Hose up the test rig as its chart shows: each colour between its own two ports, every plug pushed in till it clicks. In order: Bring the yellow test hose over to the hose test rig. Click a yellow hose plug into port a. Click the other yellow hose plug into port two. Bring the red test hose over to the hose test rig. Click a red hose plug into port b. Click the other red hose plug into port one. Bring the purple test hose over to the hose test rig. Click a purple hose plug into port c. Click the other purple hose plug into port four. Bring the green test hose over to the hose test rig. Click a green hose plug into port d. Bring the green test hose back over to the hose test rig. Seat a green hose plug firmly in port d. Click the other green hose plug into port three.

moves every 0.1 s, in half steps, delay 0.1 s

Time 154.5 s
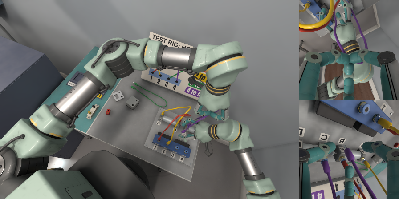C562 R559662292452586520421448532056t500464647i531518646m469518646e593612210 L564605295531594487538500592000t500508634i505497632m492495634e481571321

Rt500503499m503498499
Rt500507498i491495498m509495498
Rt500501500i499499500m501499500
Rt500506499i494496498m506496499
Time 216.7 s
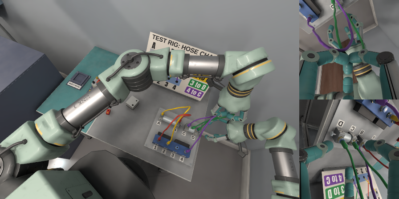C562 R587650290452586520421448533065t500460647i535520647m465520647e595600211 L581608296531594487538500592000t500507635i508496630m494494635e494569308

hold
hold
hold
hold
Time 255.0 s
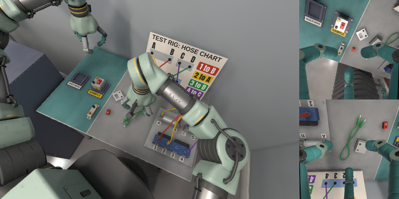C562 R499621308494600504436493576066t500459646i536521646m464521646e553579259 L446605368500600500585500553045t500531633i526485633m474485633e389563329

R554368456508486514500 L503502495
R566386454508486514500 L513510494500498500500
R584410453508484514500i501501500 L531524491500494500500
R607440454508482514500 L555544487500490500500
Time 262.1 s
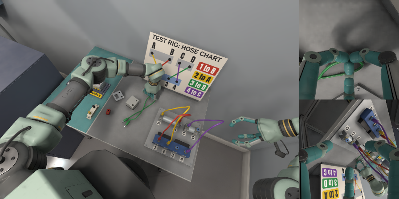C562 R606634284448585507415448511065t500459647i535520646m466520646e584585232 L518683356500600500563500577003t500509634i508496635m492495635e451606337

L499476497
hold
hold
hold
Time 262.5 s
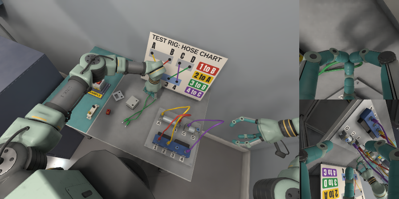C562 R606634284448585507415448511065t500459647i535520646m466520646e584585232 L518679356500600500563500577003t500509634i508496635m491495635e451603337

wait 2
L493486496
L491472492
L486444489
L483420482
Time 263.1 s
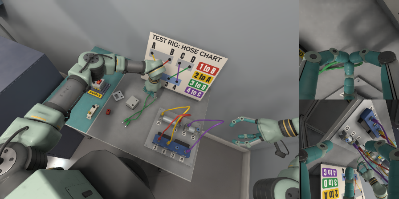C562 R606634284448585507415448511065t500459647i535520646m466520646e584585232 L517676355500600500563500577003t500509634i508496635m491495635e450602338

L474396474
L466384464
L459378456
L455380448
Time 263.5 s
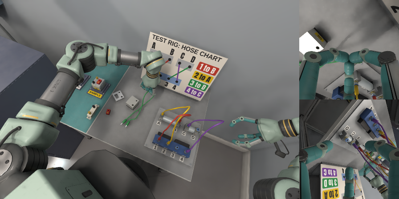C562 R606634284448585507415448511065t500459647i535520646m466520646e584585232 L512658350500600500563500577003t500509634i508496635m492495635e444592340

L450388440
L447398434
L440406427
L434412421
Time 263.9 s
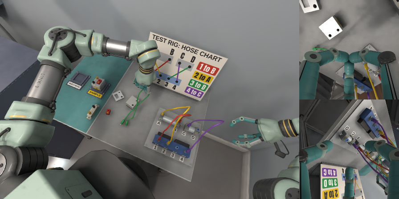C562 R606634284448585507415448511065t500459647i535520646m466520646e584585232 L504639340500600500563499577002t500509634i508496635m492495635e434580341

L428422415
L424436410
L426450411
L433460418
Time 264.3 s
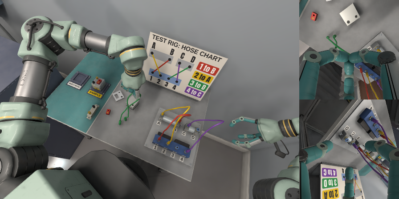C562 R606634284448585507415448511065t500459647i535520646m466520646e584585232 L491626325500600501563499577002t500508634i508496635m492495635e423572340

L450468438
L467470458
L485468479
L495464490
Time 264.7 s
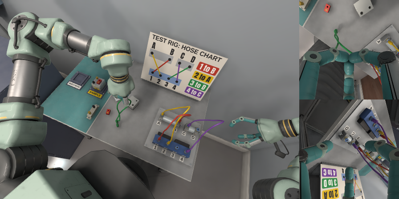C562 R606634284448585507415448511065t500459647i535520646m466520646e584585232 L482620315500600500563500577002t500508634i508496635m492495635e417570339

L502458494
L505452492
L514448490500498500500
L523446486499498497500
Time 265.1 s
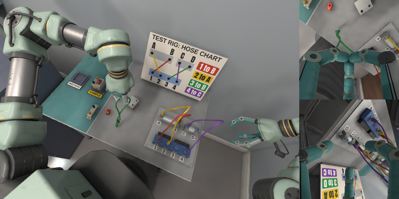C562 R606634284448585507415448511065t500459647i535520646m466520646e584585232 L483613314500600500563500578002t500508634i508496635m492495635e418566338

L534446484499498497500
L546446479498498496500
L555448473498496496500
L565452465499496494500
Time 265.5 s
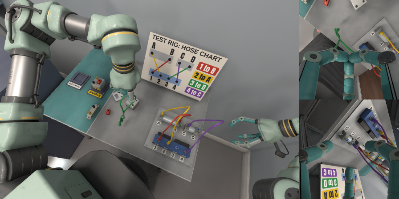C562 R606634284449585507415448511065t500459647i535520646m466520646e584585232 L490603311502600499562500578002t500508634i508496635m492495635e423560336

L574462457499494494500
L585470452499494494500
L596478449497494493500
L600484450495494492500
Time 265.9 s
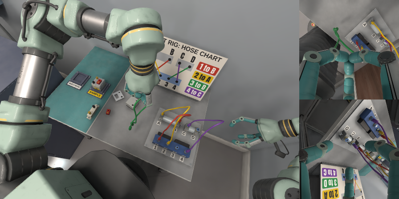C562 R606634284449585507415448511065t500459647i535520646m466520646e584585232 L504597304505600498559499581002t500508634i508496635m492495634e437555334

L603490449495494492500
L603490449496494491500
L602490446496492491500
L602488446496492491500
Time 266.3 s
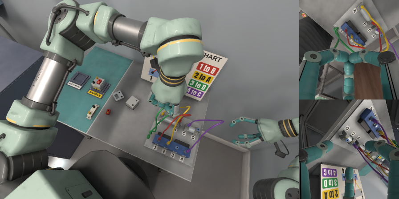C562 R606634284448585507415448511065t500459647i535520646m466520646e584585232 L523595295509599496556498583002t500508634i508496635m492495635e455554329

L602490446495492492500
L601490448495494492500
L602492446496494491500
L604492447496494491500
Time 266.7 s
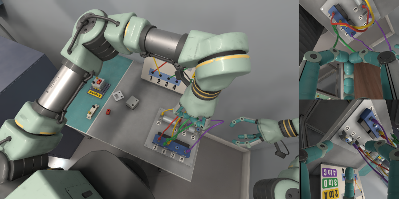C562 R606634284448585507415448511065t500459647i535520646m466520646e584585232 L542594285514599494552498585002t500508634i508496635m492495635e471553321

L605492446496494491500
L602494446495494492500
L599492451495492492500
L595492458496492491500
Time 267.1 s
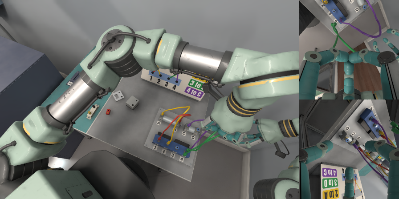C562 R607634284448585507415448511065t500459647i535520646m466520646e584585232 L562593276518598492549498587002t500508634i508496635m492495635e487553309

L586492472496492491500
L576494484496494491500
L562494503495494492500
L548494518496494491500
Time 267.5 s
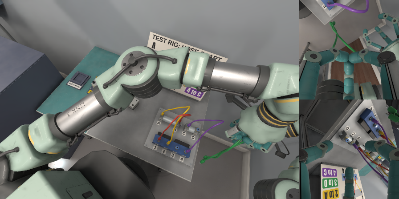C562 R607634284448585507415448511065t500459647i535520646m466520646e584585232 L578592271523597490544498590002t500508634i508497635m492495635e498554295

L534496533495494492500
L521496542495494492500
R484502495 L510496549495494492500
R477506495499500497500 L499496554497494493500
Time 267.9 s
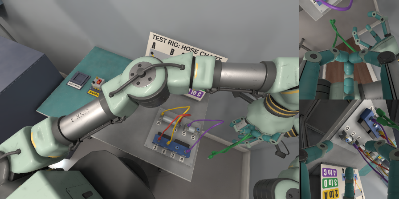C562 R607634284448585507415448511065t500459647i535520646m466520646e584585232 L585592277527596488541499591002t500508634i508497635m492495635e502556290

R468516494 L491496556497494493500
R460524496 L486496555
R454530497 L485496547498496496500
R455528500 L485496538
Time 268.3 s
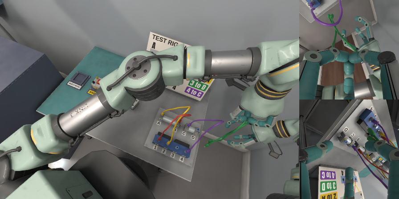C562 R602638284449586506415449511065t500459647i535520646m466520646e589587223 L585591287531594488538500592002t500508634i508497635m492495635e499557295

R464524501 L487498528
R476516501 L489498517
R484508499
L493498503
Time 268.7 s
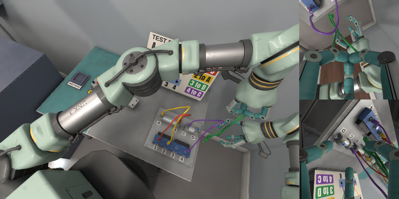C562 R597643284449586506415449511065t500459647i535520646m466520646e592591218 L584591292531594487538500593002t500508634i508497635m492495635e498557298

hold
hold
hold
hold
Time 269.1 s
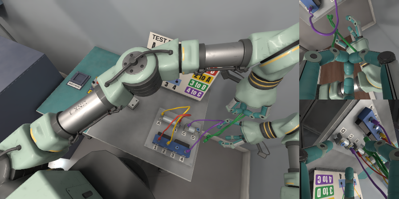C562 R596643284449586506415449511065t500459647i535520646m466520646e592591218 L584591292531594487537500593002t500508634i508497635m492495635e498557298

hold
R496496502 L491498499
R495494504 L488498500
hold
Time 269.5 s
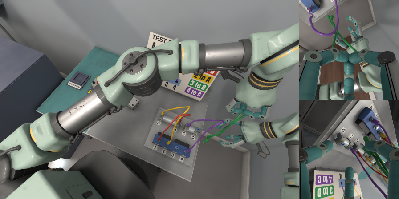C562 R597643285449586506415449511065t500459647i535520646m466520646e592591218 L584591292531594488538500593002t500508634i508497635m492495635e497557298

hold
hold
hold
hold
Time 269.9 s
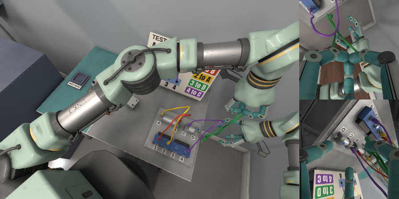C562 R596642285449586506415449511065t500459647i535520646m466520646e592591219 L583591292531594488537500593002t500508634i508497635m492495635e497557299

hold
hold
hold
hold
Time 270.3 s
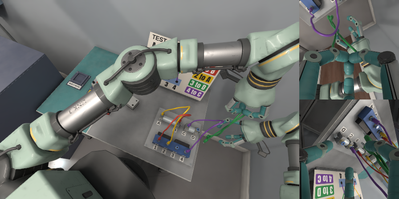C562 R597642285449586506415449511065t500459647i535520646m466520646e592591219 L583591292531594488538500593002t500508634i508497635m492495635e497557299

hold
hold
hold
hold
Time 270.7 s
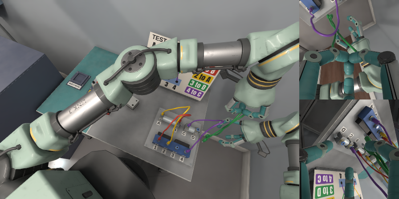C562 R597642285449586506415449511065t500459647i535520646m466520646e592591219 L583591292531594488537500593002t500508634i508497635m492495635e497557299

hold
hold
hold
hold
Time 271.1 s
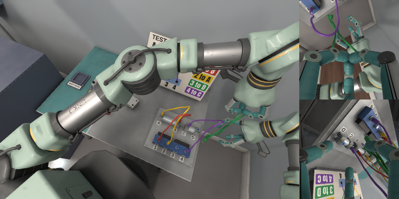C562 R597642285449586506415449511065t500459647i535520646m466520646e592591219 L583591292531594488537500593002t500508634i508497635m492495635e497557299

hold
hold
hold
hold
